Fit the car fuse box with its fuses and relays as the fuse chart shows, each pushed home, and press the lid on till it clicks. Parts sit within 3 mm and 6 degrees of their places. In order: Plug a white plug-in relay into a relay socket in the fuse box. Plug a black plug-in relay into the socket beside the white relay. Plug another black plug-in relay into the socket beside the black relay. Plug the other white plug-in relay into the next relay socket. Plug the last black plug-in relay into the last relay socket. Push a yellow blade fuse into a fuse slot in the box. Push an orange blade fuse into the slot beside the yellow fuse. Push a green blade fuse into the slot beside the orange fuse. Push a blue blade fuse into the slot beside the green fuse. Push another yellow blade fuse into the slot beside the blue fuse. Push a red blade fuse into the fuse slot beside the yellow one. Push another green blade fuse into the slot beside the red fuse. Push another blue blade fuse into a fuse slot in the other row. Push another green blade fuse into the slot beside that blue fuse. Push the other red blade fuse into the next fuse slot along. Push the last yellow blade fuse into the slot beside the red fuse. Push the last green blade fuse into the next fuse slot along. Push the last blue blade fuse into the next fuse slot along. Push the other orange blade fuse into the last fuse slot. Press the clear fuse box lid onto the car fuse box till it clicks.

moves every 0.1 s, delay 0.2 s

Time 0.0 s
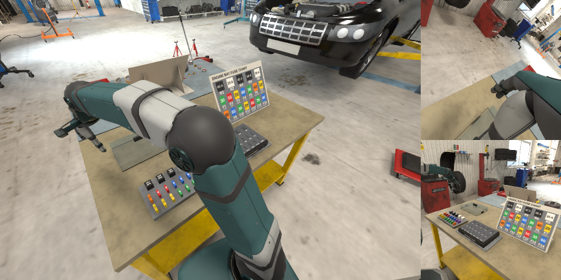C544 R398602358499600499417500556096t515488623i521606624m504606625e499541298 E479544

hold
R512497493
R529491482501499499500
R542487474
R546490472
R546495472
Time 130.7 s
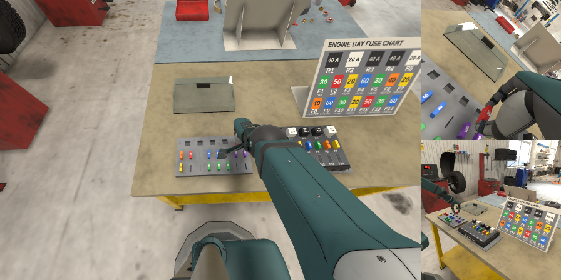C562 R525625319500600500496500600013t515527624i516566625m506545563e533529213 E588562

B564500501
B559500500
B552500500
B544500500
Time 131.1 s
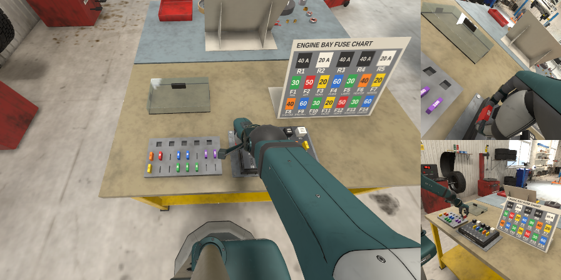C562 R525625319500600500496500600013t515527624i516566625m506545563e532529213 E588562

B534500500
B522500500
B511500500
hold
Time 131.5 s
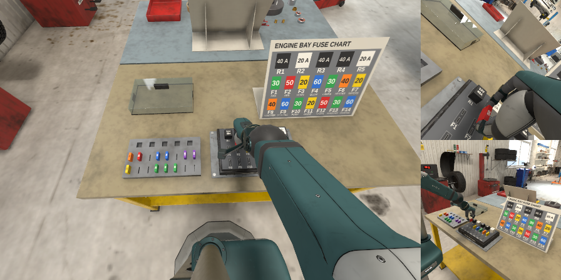C562 R524625319500600500496500600013t515527624i516566625m506545563e532529213 E588562

hold
R500508499
R501516499t502517495i501484495m500500499
R501517500t503518495i502483495
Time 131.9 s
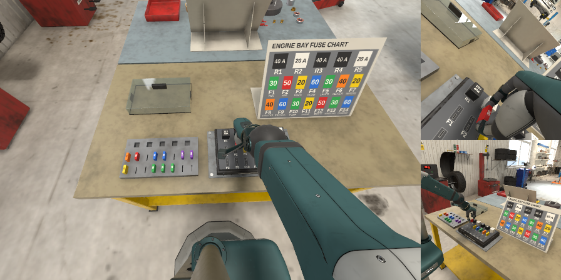C562 R525626319500600500496500600013t515527624i516566625m506545563e533529214 E588562

R501513500t502518495
R500507499
hold
hold
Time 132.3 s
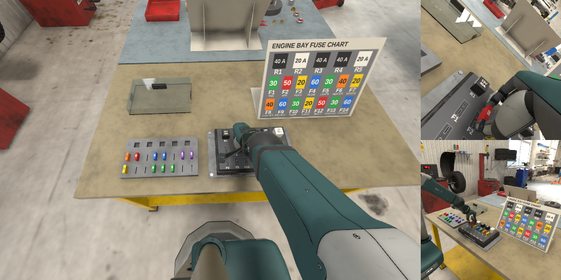C562 R525632319500600500496500600013t516528624i515566625m506545563e533530217 E588562

hold
R500501500
R501502500
R501505500
R500507500
R500505500
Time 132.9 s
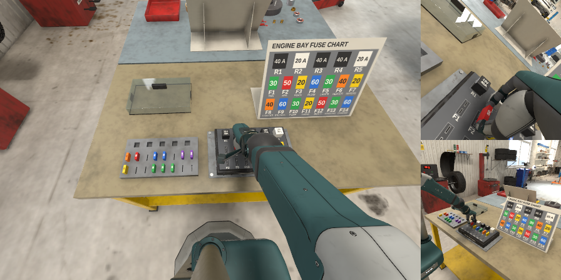C562 R525633319500600500496500600013t516528624i515566625m506545563e533530218 E588562

hold
hold
R500507500t502521494i503480494
R500512500i503479493
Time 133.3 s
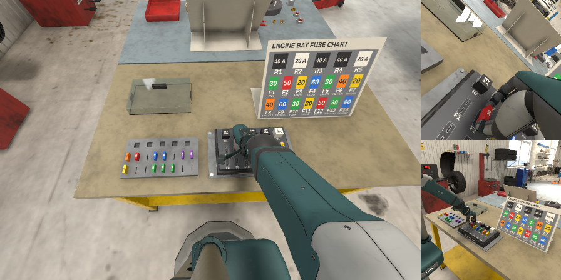C562 R525634319500600500496500600013t515528624i515566625m506545563e532530218 E588562

R500512499t502522493
R500510499i503480493
R500508500
hold
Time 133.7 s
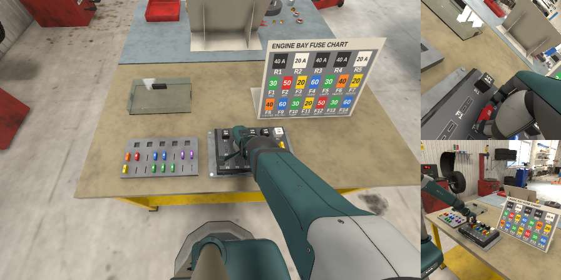C562 R525636319500600500496500600012t515527624i515565625m506545563e532530220 E588562

hold
R500504499t502517496i502485496
R500502499t501506499i501495499
R500501499t500499500i500501500
R500499499t500497500i500503500
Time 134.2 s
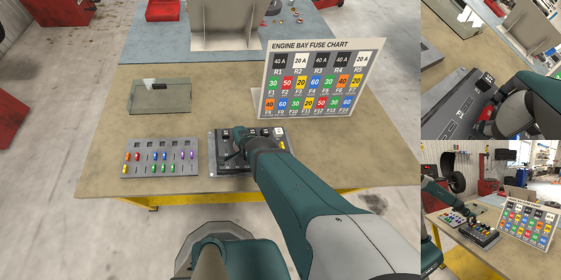C562 R525636319500600500496500600013t515527624i515566625m506545563e532530220 E588562

R500489499t500496500i500503500
R500479499
R500477494t500497500m500500501
R501483486t500499500m500499505
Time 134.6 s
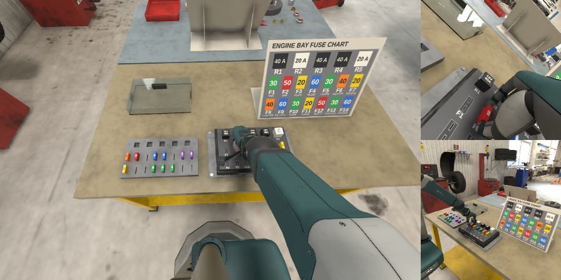C562 R525632318500600500496500600019t515523625i515569625m506545563e533530217 E588562

R501491470i500501500m500498507
R502498458m500498508
R501500469m500500506
R501501488m500500502
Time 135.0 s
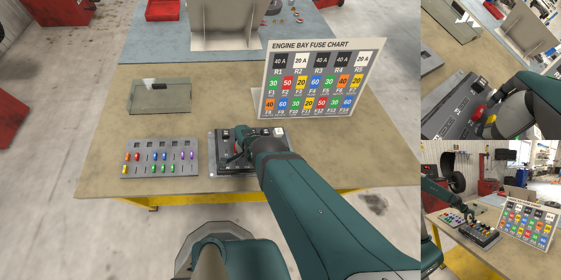C562 R526627307500600500496500600019t515522625i515570625m506543569e533527204 E588562

Rm500500502
Rm500500502
hold
Rm500501501 B494500500
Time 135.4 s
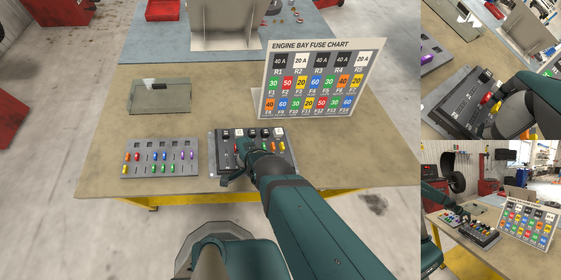C562 R526627304500600500496500600019t515522625i515571625m506543573e533527201 E588562

B481500500
B467500500
B455500500
B446500500
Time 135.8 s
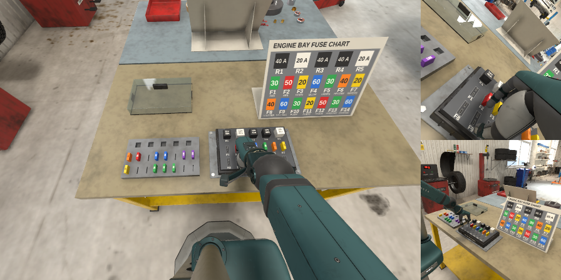C562 R525627304500600500496500600020t515522625i515571625m506543574e530527201 E588562

B439500500
B436500501
B437500501
B441500500
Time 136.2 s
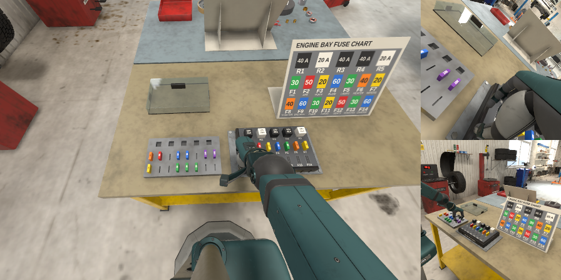C562 R526627304500600500496500600020t515522625i515571625m506543574e530527201 E588562

B448500500
B458500500
B471500500
B485500500
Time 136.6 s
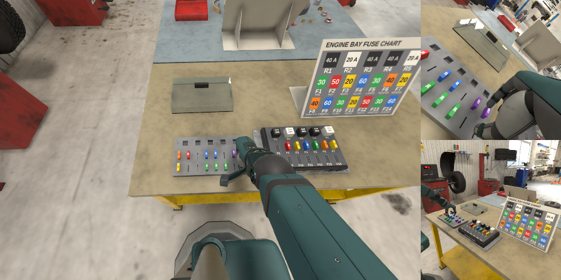C562 R526627304500600500496500600020t515522625i515571625m506543574e534527201 E588562

R501500500
hold
hold
hold
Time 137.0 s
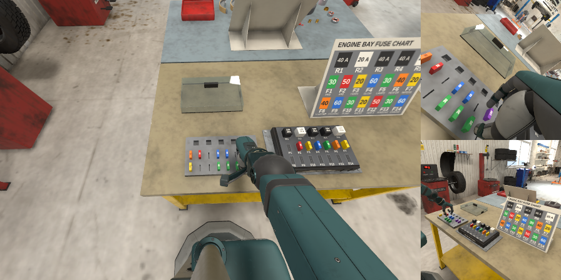C562 R526627304500600500496500600020t515522625i515571625m506543574e533527201 E588562

R501517500
R501533500
R501535501
R500526500
